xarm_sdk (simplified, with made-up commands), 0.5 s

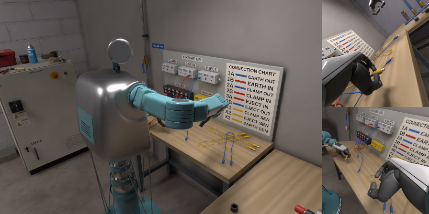R 315 -351 230, -18 39 -90, 91 42 0, 8, tips 17 30 106, 18 63 108, 7 44 74. L 379 -16 61, 29 -35 -89, -47 76 -45, 2, tips 18 -34 106, 19 -58 108, 7 -44 63. Base. Camera -460 -1013 790, 56 72 -41, 77 -64 -6
right.set_servo_cartesian([315.0, -351.4, 230.2, -179.8, -25.3, 114.7])
right.set_gripper_position(69)
right.move_thumb(17.1, 30.5, 106.5)
right.move_index(17.7, 62.8, 107.7)
right.move_middle(6.7, 43.7, 73.8)
left.set_servo_cartesian([378.9, -15.9, 60.7, -153.4, 3.2, -146.9])
left.set_gripper_position(16)
left.move_thumb(17.7, -34.3, 105.6)
left.move_index(18.6, -58.0, 107.7)
left.move_middle(6.8, -44.2, 63.2)
base.move(0.0, 0.0, 0.0)

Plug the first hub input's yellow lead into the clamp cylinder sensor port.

right.set_servo_cartesian([314.9, -351.4, 230.2, -179.8, -25.3, 114.7])
right.move_thumb(17.1, 30.4, 106.5)
right.move_index(17.7, 62.5, 107.6)
right.move_middle(6.6, 43.8, 73.5)
left.set_servo_cartesian([341.3, 2.2, 77.3, -154.1, -0.7, -138.9])
left.set_gripper_position(0)
left.move_thumb(18.4, -41.7, 101.8)
left.move_index(20.3, -48.4, 102.5)
left.move_middle(6.8, -43.7, 63.6)
base.move(0.0, 0.1, 0.0)
